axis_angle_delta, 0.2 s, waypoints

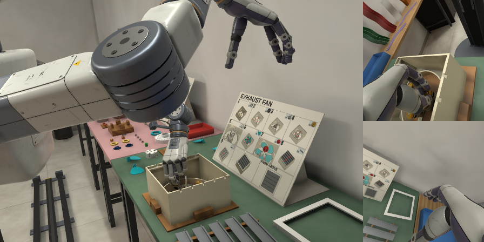R 621 -123 1261, 0 0 -100, 100 0 0, 96, tips 15 -12 123, 21 106 124, 4 106 125, -13 107 122, -28 104 102. L 457 151 866, 9 -8 -99, 49 87 -2, 7, tips 17 -33 124, 24 -57 125, 7 -55 124, -10 -41 57, -22 -41 52. Base. Camera 353 -762 1346, 14 95 -29, 98 -17 -8

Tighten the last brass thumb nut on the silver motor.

right position: 0.1 0.0 -0.1; rotation: 0.64 0.77 -0.01 0.1; thumb: 0.0 0.0 0.0
left position: 0.1 0.0 -0.2; rotation: 0.05 0.10 -0.99 24.6; gripper: 0.0; thumb: -0.2 -1.9 -0.7; index: -0.2 1.0 -0.4; middle: -0.1 0.9 -0.4; ring: 0.0 0.0 0.0; little: 0.0 0.0 0.0
base: 0.0 0.0 0.0
